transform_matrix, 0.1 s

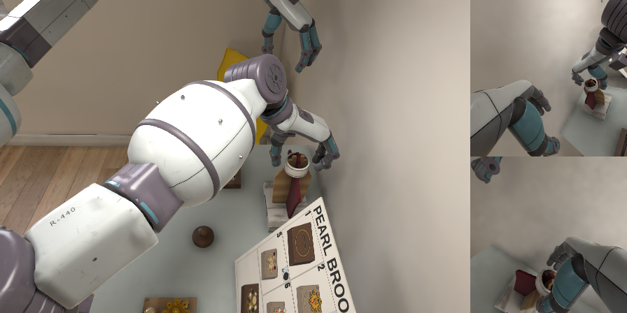R 816 359 198, 0 0 -100, 95 31 0, 76, tips 21 10 153, 30 106 155, 6 107 155. L 731 570 324, 0 0 -100, -98 20 0, 62, tips 21 -16 153, 30 -99 155, 6 -100 155. Camera 800 -136 710, -18 66 -73, 96 29 2
right matrix: -0.305 0.952 0.002 0.816 0.952 0.305 -0.001 0.359 -0.002 0.002 -1.000 0.198; gripper: 0.076; thumb: 0.021 0.010 0.153; index: 0.030 0.106 0.155; middle: 0.006 0.107 0.155
left matrix: -0.203 -0.979 0.002 0.731 -0.979 0.203 -0.002 0.570 0.001 -0.003 -1.000 0.324; gripper: 0.062; thumb: 0.021 -0.016 0.153; index: 0.030 -0.099 0.155; middle: 0.006 -0.100 0.155

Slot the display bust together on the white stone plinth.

right matrix: -0.305 0.952 0.002 0.816 0.952 0.305 -0.001 0.359 -0.002 0.002 -1.000 0.201; gripper: 0.077; thumb: 0.021 0.009 0.153; middle: 0.006 0.106 0.155
left gripper: 0.063; index: 0.030 -0.100 0.155
